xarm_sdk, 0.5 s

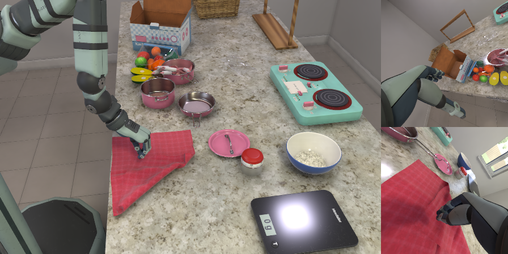R 186 -546 46, -2 3 -100, 48 -88 -3, 0, tips 12 36 105, 18 43 106, 3 41 105, -11 42 102. L 473 -75 445, 0 0 -100, -100 0 0, 81, tips 13 10 103, 18 -89 104, 3 -89 105, -11 -90 102. Camera -316 -1137 741, 61 49 -63, 61 -79 -3
right.set_servo_cartesian([185.9, -545.6, 46.0, -178.0, 0.1, 28.6])
right.set_gripper_position(0)
right.move_thumb(12.0, 35.9, 104.8)
right.move_index(17.9, 43.4, 105.6)
right.move_middle(3.2, 41.1, 105.0)
right.move_ring(-10.7, 41.7, 101.8)
left.set_servo_cartesian([473.0, -75.3, 445.1, 180.0, 0.1, -90.0])
left.set_gripper_position(850)
left.move_thumb(12.6, 10.3, 103.3)
left.move_index(17.8, -89.0, 104.3)
left.move_middle(3.4, -89.5, 105.3)
left.move_ring(-10.6, -90.1, 102.1)

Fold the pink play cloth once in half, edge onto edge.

right.set_servo_cartesian([180.8, -531.4, 32.8, -178.6, 0.1, 29.9])
right.set_gripper_position(281)
right.move_thumb(11.9, 19.4, 104.1)
right.move_index(17.7, 59.2, 105.9)
right.move_middle(3.2, 59.0, 105.4)
right.move_ring(-10.8, 58.3, 101.9)
left.set_servo_cartesian([473.2, -75.4, 445.0, 180.0, 0.1, -90.0])
